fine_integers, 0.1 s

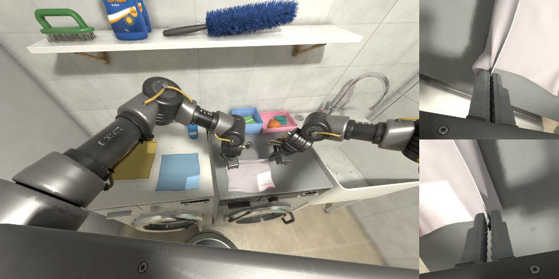R 539 -270 397, 20 14 -97, 98 5 21, 7. L 499 -61 397, 24 -7 -97, -95 -23 -22, 2. Base. Head 5 50. Camera 129 8 1006, 64 6 -77, 9 -100 0
53896,-27012,39747,20970,22369,3723,661,49892,-6098,39722,-23726,18833,-3563,205,0,0,0,889,8713

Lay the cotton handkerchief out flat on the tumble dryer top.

51899,-27521,38911,20748,22170,4281,634,47797,-6500,38894,-23338,18892,-3928,444,2,-1,1,885,8714
